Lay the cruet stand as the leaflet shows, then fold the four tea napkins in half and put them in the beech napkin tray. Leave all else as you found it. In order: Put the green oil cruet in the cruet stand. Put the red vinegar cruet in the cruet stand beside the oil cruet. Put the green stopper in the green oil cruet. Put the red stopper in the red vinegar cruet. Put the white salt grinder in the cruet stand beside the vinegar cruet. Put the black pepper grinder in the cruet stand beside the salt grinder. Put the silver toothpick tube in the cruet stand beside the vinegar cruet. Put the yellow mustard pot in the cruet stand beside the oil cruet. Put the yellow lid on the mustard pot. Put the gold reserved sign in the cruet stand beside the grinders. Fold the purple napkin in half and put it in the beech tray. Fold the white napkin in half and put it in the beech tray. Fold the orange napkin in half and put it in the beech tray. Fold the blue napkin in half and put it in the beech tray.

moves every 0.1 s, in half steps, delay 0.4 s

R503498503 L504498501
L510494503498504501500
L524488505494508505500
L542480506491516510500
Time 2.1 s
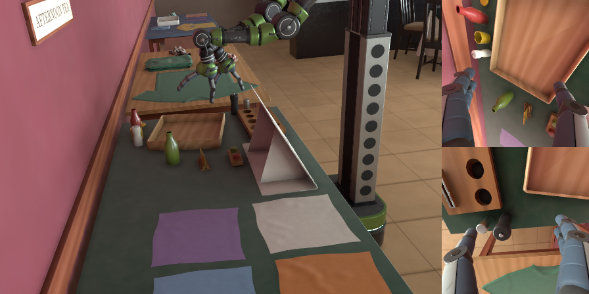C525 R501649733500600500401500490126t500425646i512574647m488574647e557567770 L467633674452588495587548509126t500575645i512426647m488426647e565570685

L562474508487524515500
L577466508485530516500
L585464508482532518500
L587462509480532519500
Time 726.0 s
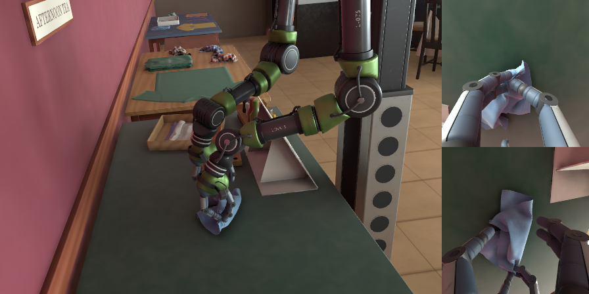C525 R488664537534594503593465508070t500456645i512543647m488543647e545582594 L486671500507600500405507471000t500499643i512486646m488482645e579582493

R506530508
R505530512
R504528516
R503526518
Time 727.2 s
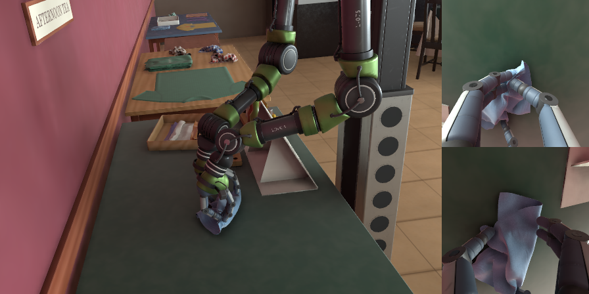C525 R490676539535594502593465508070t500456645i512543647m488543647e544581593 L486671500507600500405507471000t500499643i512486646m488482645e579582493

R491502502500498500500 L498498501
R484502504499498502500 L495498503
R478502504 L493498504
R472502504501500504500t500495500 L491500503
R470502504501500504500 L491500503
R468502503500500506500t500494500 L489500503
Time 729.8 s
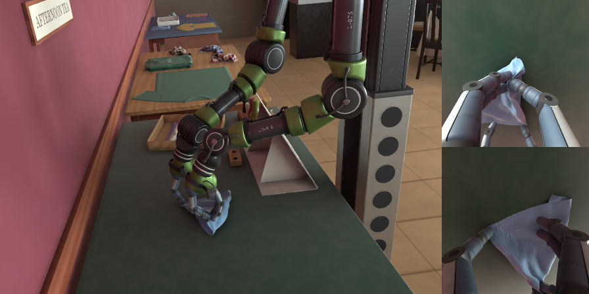C525 R468677540524597501597476509072t500454646i512543647m488543647e532578587 L478671502507600500405507471000t500499643i512486646m488482645e570583494

R498504499500504500500 L498498499
R494504498499508502500t500497500 L494498498
R488504497501512504500t500498500 L490498499
R487504494501516504500 L486500498
R483504493501518504500 L484500497
R481504492500518506500t500497500 L482500497
R481504492500518506500 L482498499
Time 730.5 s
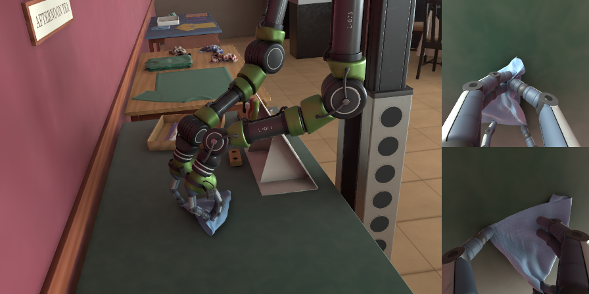C525 R467678540523597501597477507072t500454645i512543647m488543647e532578586 L478671502507600500405507471000t500499643i512486646m488482645e570583494

R483502493500518506500 L484498499
R485502494499516504500 L488498499
R489502495499512502500 L490500499
Rt500497501
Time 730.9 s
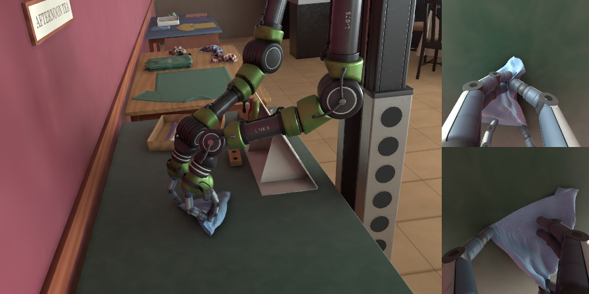C525 R464678539520598499598480499071t500455645i512543647m488543647e530577585 L475671501507600500405507471000t500499643i512486646m488482645e568583495

Rt500497501
Rt500497501 L500498500
R502502501500500500500
hold
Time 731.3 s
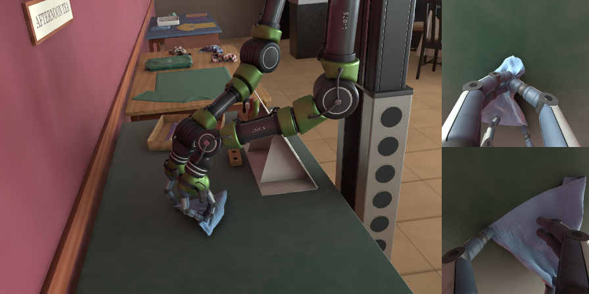C525 R462678538517598497598483490071t500455645i512543647m488543647e528576583 L473671501507600500405507471000t500499643i512486646m488482645e565583495

hold
R502504501501500504500 L498500501
R504506499501500511500 L493502502
R504508499502500515500t500496500 L484504504
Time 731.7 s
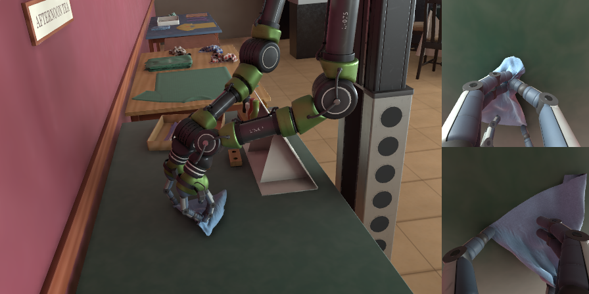C525 R461678538517599497598483489070t500456646i512543647m488543647e528576582 L472671501507600500405507471000t500499643i512486646m488482645e565583495

R506508500502500515500 L480506504
R504508501502500515500 L477508506
R504506501500500513500 L476508505
R504506501500500513500 L477508506
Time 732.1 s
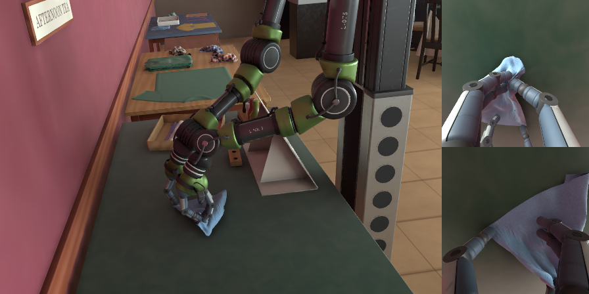C525 R461679537513599498598487488070t500456646i512543647m488543647e529576583 L472672501507600500405507471000t500499643i512486646m488482645e564583495

R504506501501500511500 L480506504
Rt500498500 L487504502
R504504501t500499500 L491502502
Rt500502500i500498500m500498500
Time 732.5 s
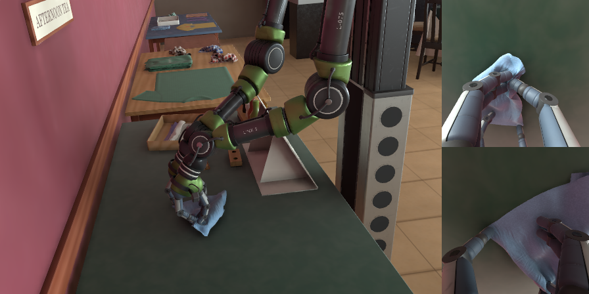C525 R462680537504600499599496488071t500455646i512543647m488543647e532577584 L467673502507600500405507471000t500499643i512486646m488482645e559583496

Rt500507499i500494499m500495499
Rt500512499i500491499m500491499
hold
Ri500493500m500493500
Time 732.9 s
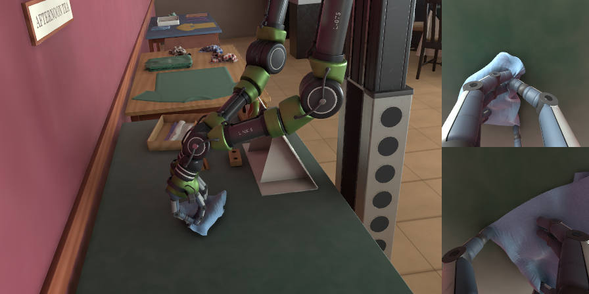C525 R462680537501600499599499488072t500454646i512543647m488543647e533578584 L465674502507600500405507471000t500499643i512486646m488482645e557582496

Rt500505500i500495500m500495500
Rt500503500
hold
Rt500503500i500496500m500497500
